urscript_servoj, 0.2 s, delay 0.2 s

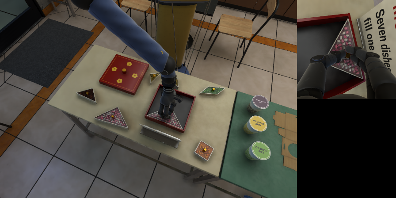R joints 91 25 -130 100 -39 -26 -162, 810 -100 864, 40 7 -92, 72 -64 27, 6, tips 0 -13 175, 15 6 175, -15 24 179. Torso joints 878. Base. Camera 1228 -214 1817, -48 -1 -88, -1 100 0
servoj([1.5925, 0.4409, -2.2630, 1.7462, -0.6858, -0.4604, -2.8264])
rq_move(245)
set_thumb([0.000, -0.013, 0.175])
set_index([0.015, 0.006, 0.175])
set_middle([-0.015, 0.024, 0.179])
set_torso([0.878])
set_base([0.000, 0.000, 0.0000])

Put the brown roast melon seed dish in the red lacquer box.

servoj([1.6443, 0.4698, -2.2460, 1.8057, -0.7370, -0.4538, -2.7817])
rq_move(208)
set_thumb([0.000, -0.026, 0.176])
set_index([0.015, 0.024, 0.178])
set_middle([-0.015, 0.025, 0.178])
